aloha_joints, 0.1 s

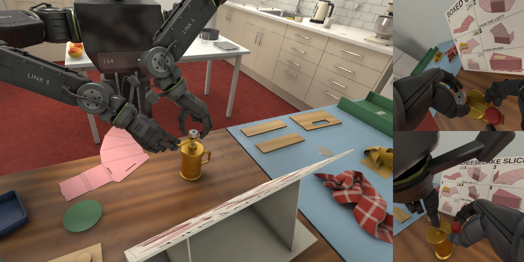R joints 99 29 -114 101 71 -15 86, 525 64 957, -23 67 -71, 95 32 0, 24, tips 13 21 105, 20 58 106, 5 57 105, -8 34 56, -18 33 50. L joints 127 11 -137 102 97 -78 140, 516 127 960, 0 0 -100, -43 -90 0, 34, tips 13 -16 105, 20 -63 105, 6 -63 105, -8 -33 55, -18 -33 50. Torso joints 680. Base. Camera 957 -46 1316, -74 31 -59, 34 94 7
[2.210, 0.190, -2.385, 1.780, 1.692, -1.360, 2.449, 0.43, 0.013, -0.016, 0.105, 0.020, -0.063, 0.105, 0.006, -0.063, 0.105, -0.008, -0.033, 0.055, -0.018, -0.033, 0.050, 1.736, 0.515, -1.988, 1.769, 1.239, -0.268, 1.496, 0.30, 0.013, 0.021, 0.105, 0.020, 0.058, 0.106, 0.005, 0.057, 0.105, -0.008, 0.034, 0.056, -0.018, 0.033, 0.050, 0.680, 0.000, 0.000, 0.000]

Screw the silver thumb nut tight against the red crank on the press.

[2.209, 0.182, -2.386, 1.773, 1.701, -1.366, 2.451, 0.42, 0.013, -0.016, 0.105, 0.020, -0.063, 0.105, 0.006, -0.064, 0.105, -0.008, -0.034, 0.054, -0.018, -0.033, 0.050, 1.735, 0.516, -1.988, 1.769, 1.237, -0.268, 1.498, 0.30, 0.013, 0.021, 0.104, 0.020, 0.058, 0.106, 0.005, 0.057, 0.106, -0.008, 0.034, 0.056, -0.018, 0.033, 0.050, 0.680, 0.000, 0.000, 0.000]
